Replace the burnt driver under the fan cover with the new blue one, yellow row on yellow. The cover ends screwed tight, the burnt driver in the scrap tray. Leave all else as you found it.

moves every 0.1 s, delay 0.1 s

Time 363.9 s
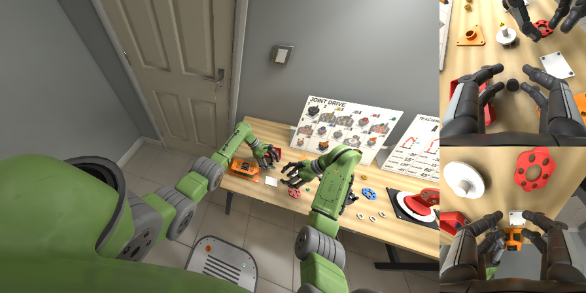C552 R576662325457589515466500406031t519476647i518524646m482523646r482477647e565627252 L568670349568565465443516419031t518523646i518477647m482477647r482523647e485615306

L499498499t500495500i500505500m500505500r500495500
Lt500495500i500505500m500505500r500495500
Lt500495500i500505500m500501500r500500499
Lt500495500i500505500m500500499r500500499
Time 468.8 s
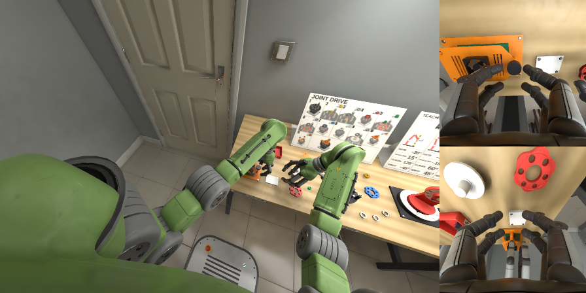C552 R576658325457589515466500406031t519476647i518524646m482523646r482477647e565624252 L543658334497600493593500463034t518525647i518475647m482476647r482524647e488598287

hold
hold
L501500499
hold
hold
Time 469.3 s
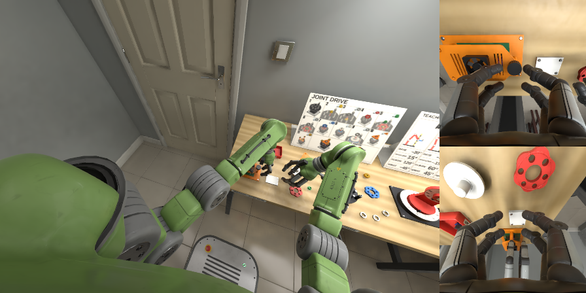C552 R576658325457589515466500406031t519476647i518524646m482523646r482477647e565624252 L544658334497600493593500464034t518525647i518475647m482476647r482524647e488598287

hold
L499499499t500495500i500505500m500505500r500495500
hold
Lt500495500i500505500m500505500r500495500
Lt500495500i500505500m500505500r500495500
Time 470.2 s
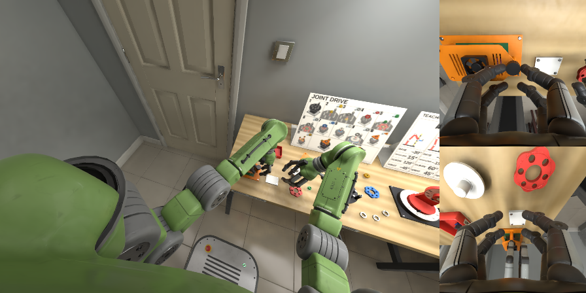C552 R576658325457589516466500406031t519476647i518524646m482523646r482477647e565624252 L544658334497600493593500464023t519520647i518481647m482485647r482516647e488598287

Lm500505500r500495500
Lm500506500r500495500
Lm500506500r500495500
Lm500505500r500495500
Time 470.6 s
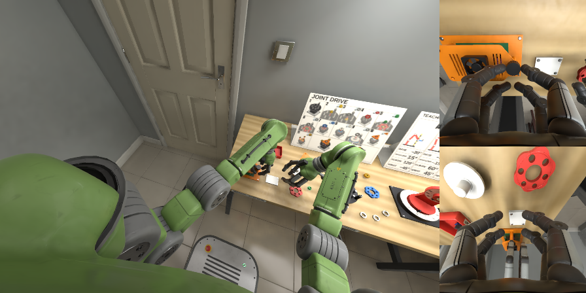C552 R576658325457589516466500406031t519476647i518524646m482523646r482477647e565624252 L544658334497600493593500464024t518521647i518481647m482491647r482510647e488598287

Lt500493498i500510497m500508496r500492496
Lt500481492i500527488m500524485r500476486
Lt500471485i500540476m500536472r500464473
L499499500500505500500t500469483i500543472m500539469r500461470e501505501
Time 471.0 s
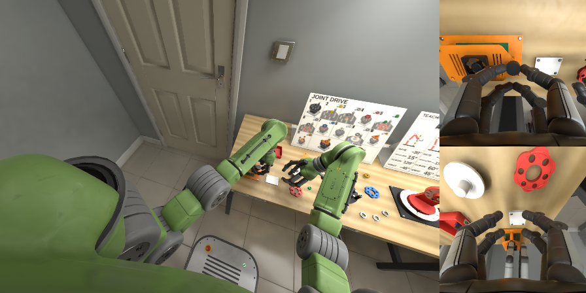C552 R576658325457589515466500406031t519476647i518524646m482523646r482477647e565624252 L544658334497600493593500464020t518518646i518483647m482495646r482506646e488598287

L497499500500515500500t500469483
L496499501500523500500
L496499501500525500500
L496499502500525500500
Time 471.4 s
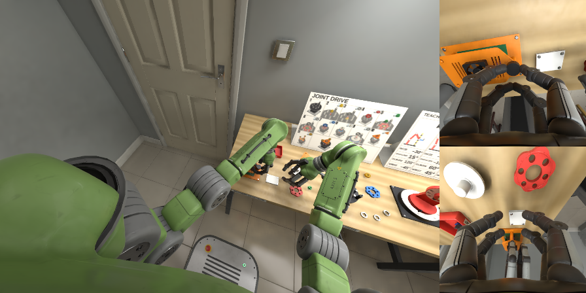C552 R576657325457589516466500406031t519476647i518524646m482523646r482477647e565624252 L543657334496600493584500446018t519517646i518483646m482496645r482505645e488599287

L496499502500525500500
L496499502500525500500
L496499502500525500500
L497499503500525500500
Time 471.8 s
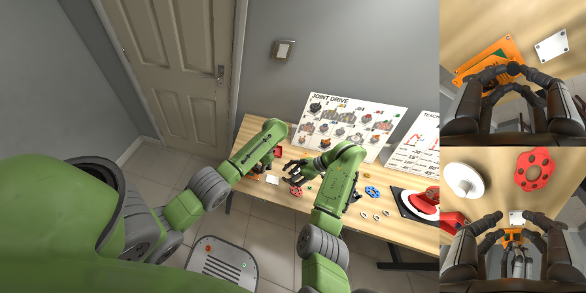C552 R576657325457589516466500406031t519476647i518524646m482523646r482477647e565624252 L542657336493600495559500419018t519517646i518483646m482496645r482505645e488601287

L497499503501525500500
L497499503501525500500
L498499504500525500500
L498499504500525500500
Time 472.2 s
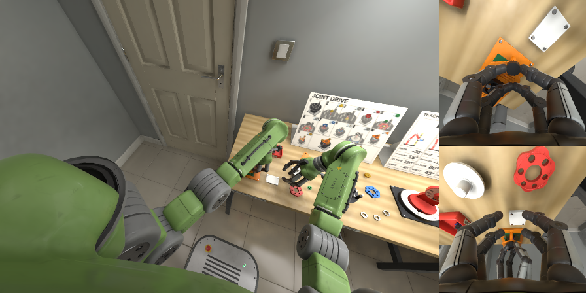C552 R576657325457589516466500406031t519476647i518524646m482523646r482477647e565624252 L541657337492600499525501403018t519517646i518483646m482496645r482505645e488603287

L499499503500525499500
L499500503500525500500
L500500503500525500500
L500500503500525500500
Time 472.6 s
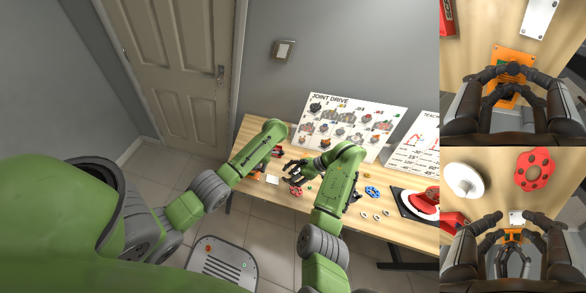C552 R576657325457589516466500406031t519476647i518524646m482523646r482477647e565624252 L541657339492600501487500401018t519517646i518484646m482496645r482505645e489606287

L500500503500525500500
L500500502500519500500
L499500501500509500500
hold
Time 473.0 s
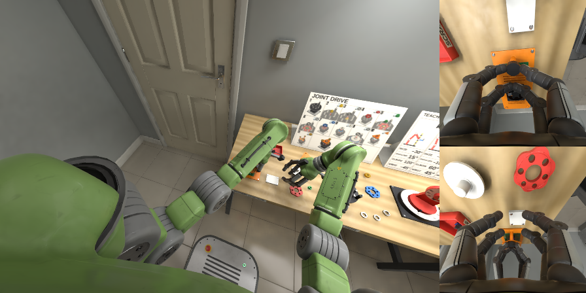C552 R576657326457589516466500406031t519476647i518524646m482523646r482477647e565624252 L541657340493600504454500411018t519517646i518484646m482496645r482505645e489608287

hold
L500500501500507500500
L500500501500515500500
L501500502500517500500
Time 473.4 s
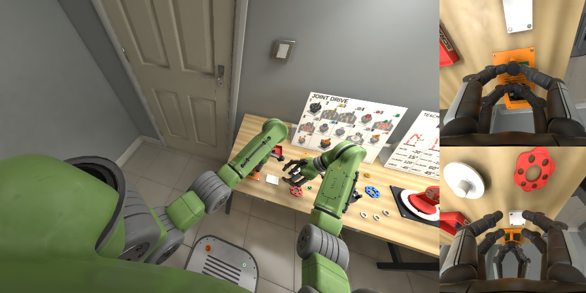C552 R576657326457589516466500406031t519476647i518524646m482523646r482477647e565624253 L541657341493600504449500414018t519517646i518484646m482496645r482505645e489608288

L501500502500517500500
L501499502501517500500
L501500502501516500500
L500500501500510500500
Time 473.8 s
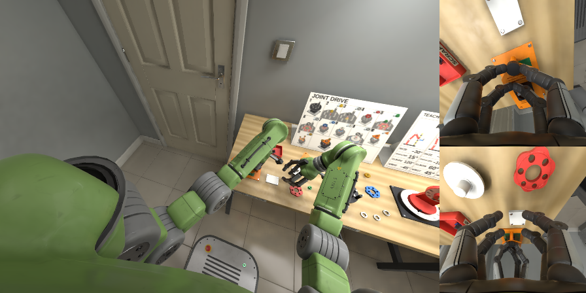C552 R577657326457589516466500406031t519476647i518524646m482523646r482477647e565624253 L542657342494600506428500430018t519517646i518484646m482496645r482505645e489610288

L500500501500504500500
hold
hold
L501500500500510500500
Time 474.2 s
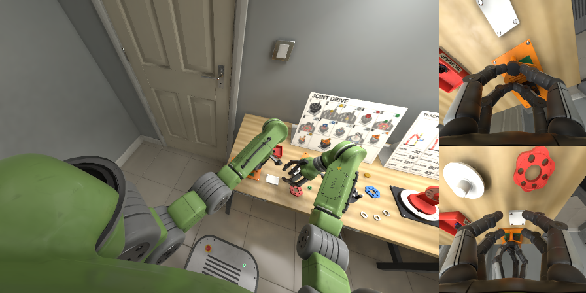C552 R577657326457589516466500406031t519476647i518524646m482523646r482477647e565624253 L542657342495600507422500437018t519517646i518484646m482496645r482505645e489610288

L502500501500520500500
L503500501500523500500
L503500501500523499500
L503499500500524499500
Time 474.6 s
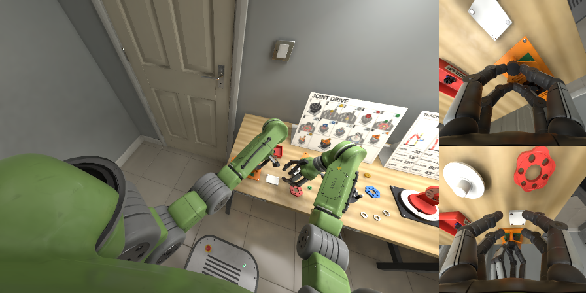C552 R577657326457589516466500406031t519476647i518524646m482523646r482477647e565624252 L543657343496600507410500457018t519517646i518484646m482496645r482505645e490611288

L503499500500524500500
L503499500501524500500
L502499499501524500500
L503500499500524500500
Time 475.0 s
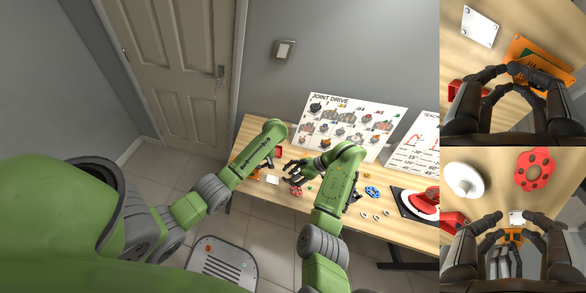C552 R576657325457589515466500406031t519476647i518524646m482523646r482477647e565624252 L545657343499600508400500491018t519517646i518484646m482496645r482505645e489613288

L503500499500524500500
L503499499500524500500
L503499499500524500500
L502499498500524500500
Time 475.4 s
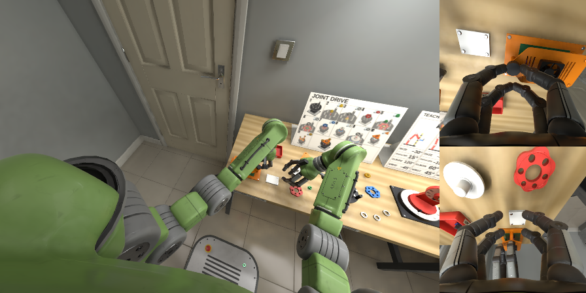C552 R577657325457589516466500406031t519476647i518524646m482523646r482477647e565624252 L547657343502600508404500527018t519517646i518484646m482496645r482505645e490615288

L502499498500524500500
L502499497500524500500
L501499497500523500500
L500499497500514500500t499470484i501542473
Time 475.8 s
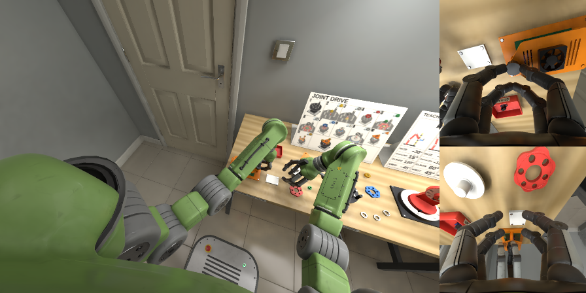C552 R576657325457589516466500406031t519476647i518524646m482523646r482477647e565624252 L548657342504600507419500559018t519517646i518484646m482496645r482505645e490616288

L499499498500505500500i501542472
Li501542473
Li502542473
L499499499500501500500i502542473
L499499499500508500500i502542473
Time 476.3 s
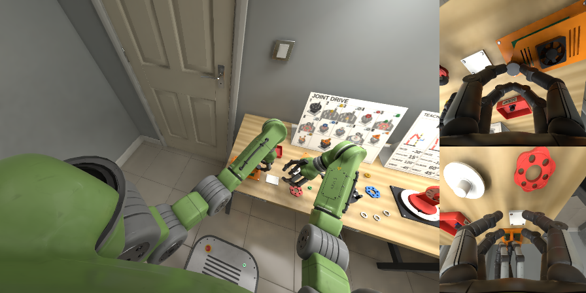C552 R576657325457589515466500406031t519476647i518524646m482523646r482477647e565624252 L548657342505600506427500569018t519517646i518484646m482496645r482505645e490617288

L500499498500514500500i502542473
L500499497500517500500i502542472
L500498497500518500500i502542472
L500498497500518500500i502542473
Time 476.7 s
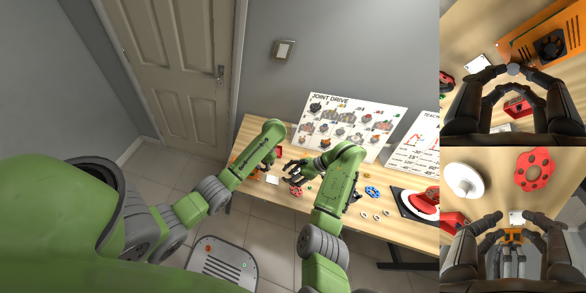C552 R576657325457589516466500406031t519476647i518524646m482523646r482477647e565624252 L549657341506600505440500580018t519517646i518484646m482496645r482505645e490617288

L500498497500517500500i502542473
L500498497500511500500i502542473
Li502542473
Li502542473
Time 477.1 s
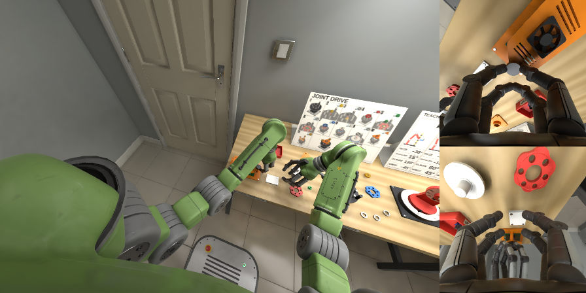C552 R576657325457589515466500406031t519476647i518524646m482523646r482477647e565624252 L549657340507600504459500591018t519517646i518484646m482496645r482505645e490617288

Li502542473
L499499499500502500500i502542473
L499499498500511500500i502542473
L500500496500520500500i502542473
L500500496500524500500i502542473
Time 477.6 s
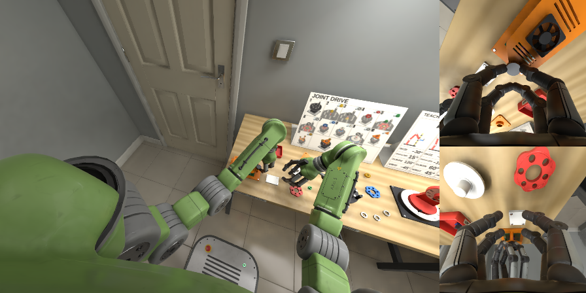C552 R576657325457589516466500406031t519476647i518524646m482523646r482477647e565624252 L549657340507600503465500594018t519517646i518484646m482496645r482505645e490618288

L500500495500525500500i502542473
L499499496500525500500i502542473
L499499496500525500500i503542473
L499499496500525500500i503542473
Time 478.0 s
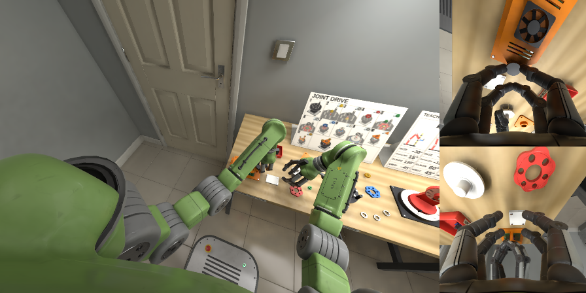C552 R576657325457589516466500406031t519476647i518524646m482523646r482477647e565624252 L550657338508600500500500600018t519517646i518484646m482496645r482505645e490618289

L499499496500525500500i503542472
L498499496500525500500i503542472
L498500496500525500500i503542472
L497500496500525500500t498470484i503542472
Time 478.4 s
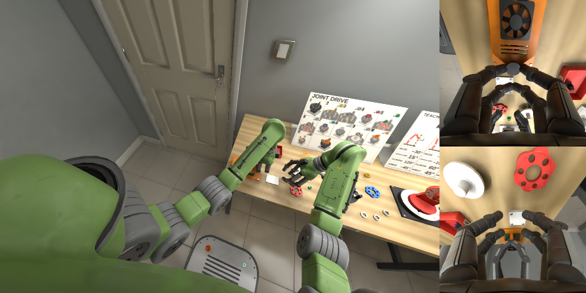C552 R576657325457589516466500406031t519476647i518524646m482523646r482477647e565624252 L550657337507600498536500593018t520517646i518484646m482496645r482505645e490619289

L497499496500525500500i503542472
L497499497500525500500i503542472e500496501
L497499497500525500500i503542472
L496499497500526500500i503542472e499492500
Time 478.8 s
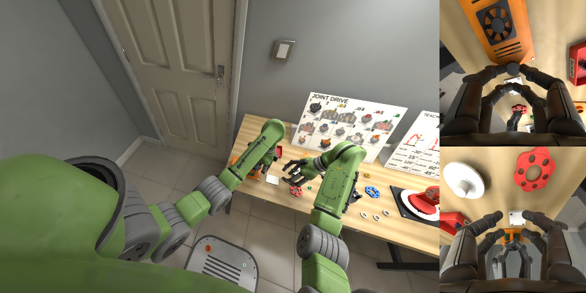C552 R576658325457589515466500406031t519476647i518524646m482523646r482477647e565624252 L549658335506600495567500575018t519517646i518483646m482496645r482505645e490619289

Re501501502 L496498497500526500500i503542472
L496499498500525500500i504542472e500495501
L496499499500525500500i504542472
L496499499500526500500i504543472
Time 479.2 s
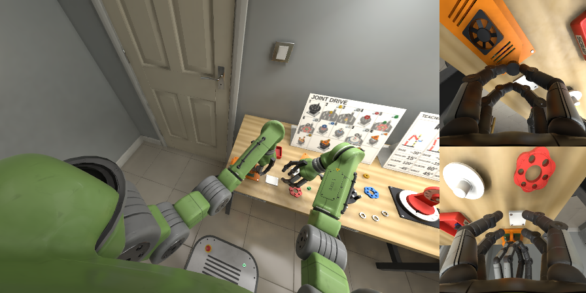C552 R576659325457589515466500406031t519476647i518524646m482523646r482477647e565625252 L548659334504600493589500546018t519517646i518483646m482496645r482505645e490619289

L496499499500524500500i504543472
L497499500500516500500i504543472
Li504542472
Li504543472
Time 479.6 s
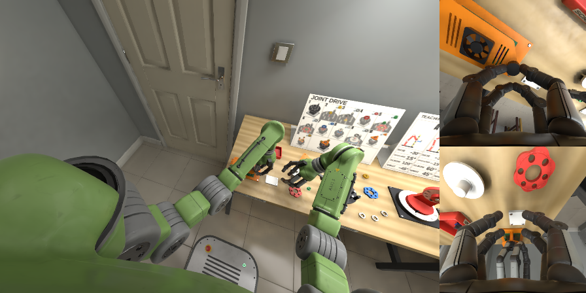C552 R576660326457589516466500406031t519476647i518524646m482523646r482477647e565626252 L546660334501600492599500517018t519517646i518483646m482496645r482505645e490619289

Li504543472
L499499498501502500500i504542472
L498499498501508500500i504542472
L497499497500514500500i504542472
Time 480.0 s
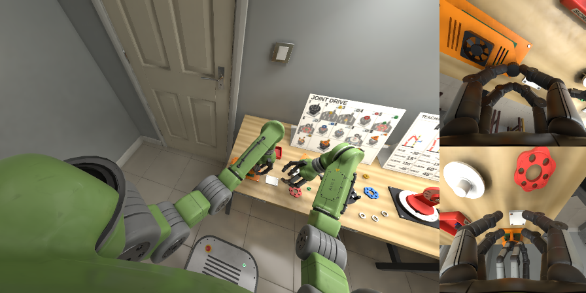C552 R576660325457589515466500406031t519476647i518524646m482523646r482477647e565626252 L546660334501600492599500515017t519517646i518484646m482496645r482505645e490619289

L496499497500517500500i504542472
L496500498500518500500i504542472
L496500497500519500500i504542473
L496500496499518500500i504541473
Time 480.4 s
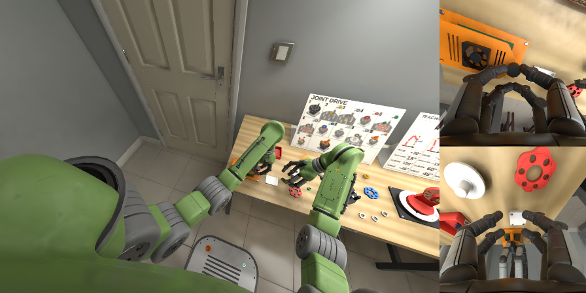C552 R576660325457589515466500406031t519476647i518524646m482523646r482477647e565626251 L545660334499600493600500493017t519517646i518484646m482496645r482505645e490619289

L497500495499511500500i504540473
Li505540473
Li505540473
Li505540473
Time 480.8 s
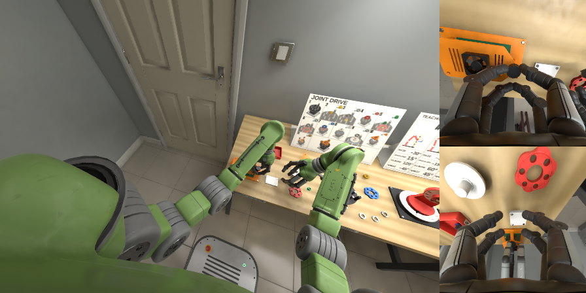C552 R576660325457589515466500406031t519476647i518524646m482523646r482477647e565625251 L544660334498600493597500478015t520517645i518485645m482496645r482505645e490620288

L498500495t498477489i503532482m500530479r500469479
Lt499492497i502512496m500511495r500488495
Lt500501500i500499500m500499500r500501500
Lt500501500
Lt499501500i500499500m500499500r500501500
Lt499501499i500499499m500499499r500501499
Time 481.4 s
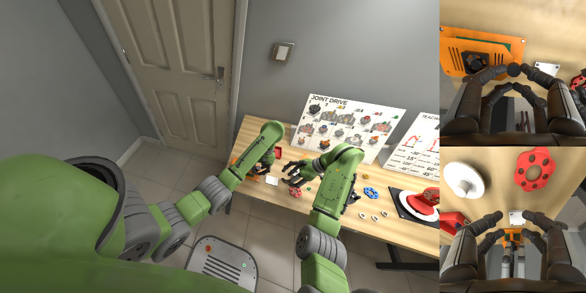C552 R576660325457589516466500406031t519476647i518524646m482523646r482477647e565626252 L544660334498600493597500477021t520520646i518483646m482494646r482507646e490620289

Lt499505500i500496500m500494500r500507500
L499500499500500500500t499512500i500488500m500482501r500519501
Lt499513500i500487500m500480501r500519501
Lt499507501i500493501m500484501r500514501
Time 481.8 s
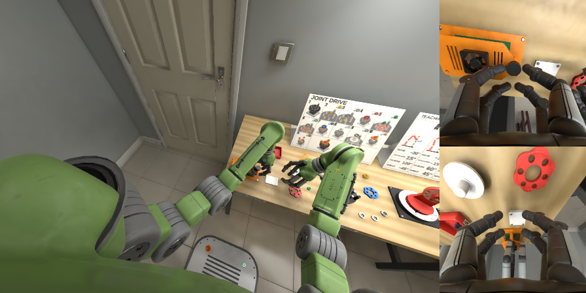C552 R576660325457589515466500406031t519476647i518524646m482523646r482477647e565626252 L544660334498600492597500477032t519526646i518478646m482487646r482515646e490620289

Lt499500500m500492500r500507500
Lt500496500i500501500
hold
L499498500m500499500
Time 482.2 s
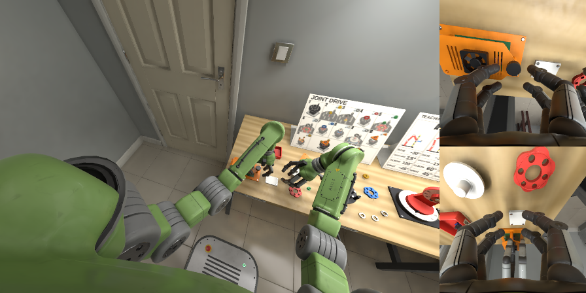C552 R576660325457589516466500406031t519476647i518524646m482523646r482477647e565626252 L544660334498600492597500477045t518531646i518471647m482472647r482528647e490620289

L499495500
L498490499
L498488498
L498491499
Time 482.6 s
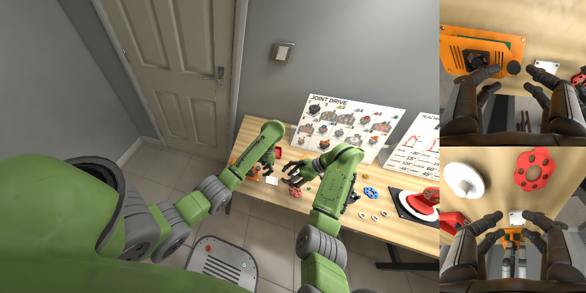C552 R576660325457589515466500406031t519476647i518524646m482523646r482477647e565626252 L544658334498600493597500477042t519529646i518471646m482471647r482529647e490618289

hold
hold
hold
L502500499500487500500t500498500i500502500m500503500r500497500
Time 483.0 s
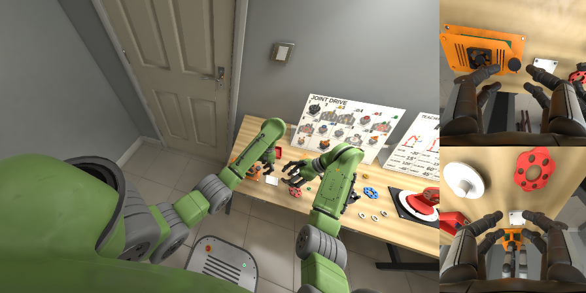C552 R576660325457589515466500406031t519476647i518524646m482523646r482477647e565626252 L544656334498600492597500477042t519529646i518471646m482471647r482529647e490617289

L504501499500473500500t500496500i500504500m500504500r500496500
L505502499500467500500m500504500r500496500
L504503499500467500500t500497500i500505499m500506499r500494499
L504503500501468499500t500490497i500515495m500516495r500484495
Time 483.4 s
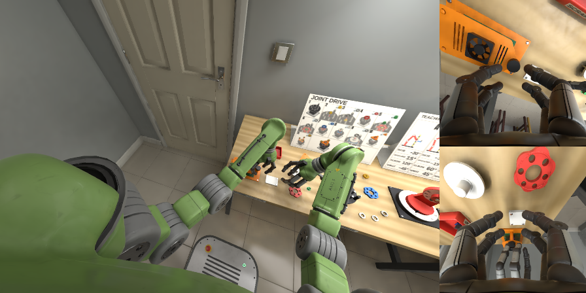C552 R576660325457589516466500406031t519476647i518524646m482523646r482477647e565626252 L546657334501600492599501515035t519526646i518475646m482475646r482525647e490616289

L503504501501469499500t500498500i500503500m500503500r500497500
L502504501500476500500t500502501i500496502m500495502r500505502
L501504500500486500500
L500503500500494499500m500495501r500505501
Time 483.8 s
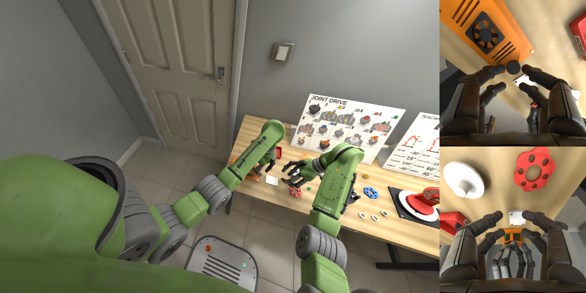C552 R576660325457589516466500406031t519476647i518524646m482523646r482477647e565626252 L548659335504600493585500552029t519523646i518478646m482478646r482522646e490617289

L499502499500498499500
hold
hold
hold
Lt500495500i500505500m500505500r500494500
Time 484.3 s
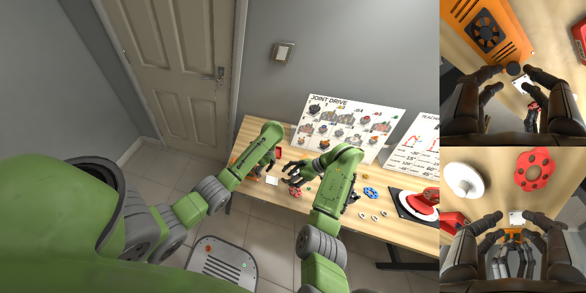C552 R576660325457589516466500406031t519476647i518524646m482523646r482477647e565626252 L548660335505600494583500555033t519524646i518476647m482475647r482525647e489617288

L500499500
Lt500495500i500505500m500505500
Lt500495500i500505500m500505500r500494500
Lt500495500i500501500m500505500r500494500
Lt500501500m500505500r500494500
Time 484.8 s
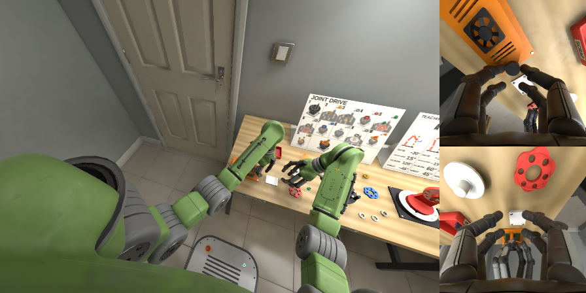C552 R576660325457589516466500406031t519476647i518524646m482523646r482477647e565626252 L548660335505600494584500555023t519519647i518480647m482481647r482518647e490617288

Lm500506500r500494500
Lm500506500r500494500
Lm500506500r500494500
Lm500506500r500494500
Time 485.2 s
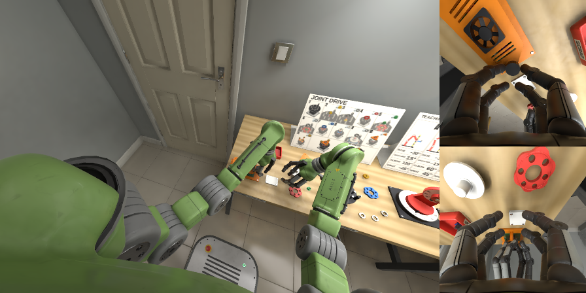C552 R576660325457589516466500406031t519476647i518524646m482523646r482477647e565626252 L548660335505600494584500555024t519520647i518480647m482488647r482511647e490617288

Lm500506500r500495500
Lt500494498i500509497m500508496r500492496
Lt500482492i500527488m500523486r500476485
Lt500472486i500540477m500536473r500463472
